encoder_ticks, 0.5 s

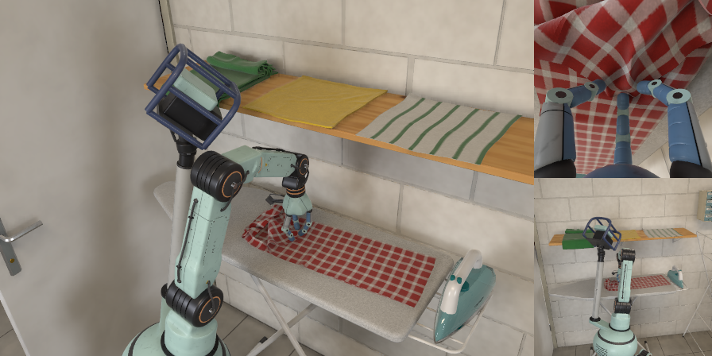R joints -44 -1 109 -13 62 14, 313 255 896, 4 -1 -100, 82 58 2, 30, tips 0 -37 146, 27 16 147, -1 1 146. Torso joints 72. Camera 116 -1027 1866, 7 86 -50, 99 -12 -7
1546,2037,3289,1903,2750,2206,30,0,-37,146,27,16,147,-1,1,146,72

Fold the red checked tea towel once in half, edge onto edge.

1546,2039,3295,1899,2744,2211,18,0,2,132,-13,-8,125,27,-16,124,72
